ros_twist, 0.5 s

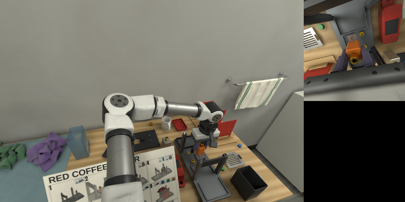R 606 -349 118, 1 -1 -100, 4 100 -1, 34. Base. Camera 256 -20 680, 80 -19 -57, -23 -97 0

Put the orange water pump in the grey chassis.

twist: {linear: {x: 0.022, y: 0.056, z: -0.036}, angular: {x: 0.00, y: -0.01, z: 0.08}}
gripper: {position: 0.024}
cmd_vel: {linear: {x: 0.000, y: 0.000}, angular: {z: 0.000}}
